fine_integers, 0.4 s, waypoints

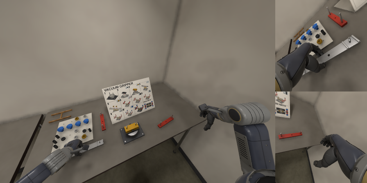R 392 -390 240, 0 0 -100, 92 -39 0, 72, tips 15 3 124, 21 91 125, 4 90 125, -13 91 121, -28 91 109. L 374 347 15, 0 0 -100, -94 -35 0, 26, tips 15 -28 124, 24 -68 125, 6 -69 125, -10 -40 60, -21 -39 54. Base. Camera 118 -6 679, 79 -5 -61, -7 -100 0
39182,-38988,24006,-26183,-17360,35,7220,1514,309,12400,2106,9053,12486,372,9005,12499,-1287,9061,12135,-2761,9069,10870,37399,34674,1512,-25790,17930,-3,2554,1518,-2789,12396,2382,-6832,12500,639,-6853,12473,-977,-3977,5991,-2105,-3921,5438,0,0,0

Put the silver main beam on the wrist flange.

39195,-38979,23998,-26182,-17360,38,7196,1508,315,12400,2110,9035,12487,371,8986,12498,-1291,9063,12132,-2807,9257,10797,37479,34604,3281,-25785,17936,5,1089,1822,-5877,11201,2197,-5229,12003,529,-5253,11876,-977,-4077,5691,-2105,-4021,5238,0,-3,-2
